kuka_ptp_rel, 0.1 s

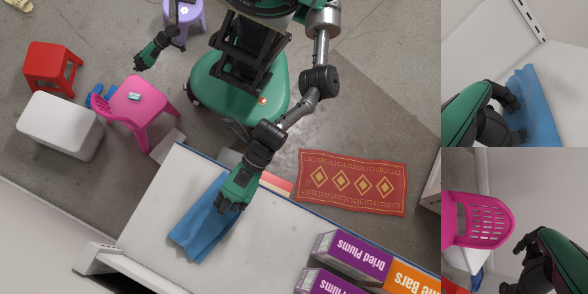R joints -28 36 -17 102 -60 -47 45, 309 -399 578, 21 -76 -61, 96 26 -1, 34, tips 15 13 125, 15 80 126, 7 43 74, -10 40 66, -21 39 60. L joints 96 25 -38 56 43 -75 9, 751 248 1155, 27 -2 -96, -96 8 -27, 31, tips 15 -24 125, 24 -70 126, 6 -70 125, -10 -40 66, -21 -39 60. Torso joints 211. Camera 909 293 2189, -25 -11 -96, -47 88 2

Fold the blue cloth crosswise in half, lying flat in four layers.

R: GRIP(33.9)
L: GRIP(33.6)
L: SET_thumb({thumb_x 0.4, thumb_y 0.9, thumb_z -0.6})
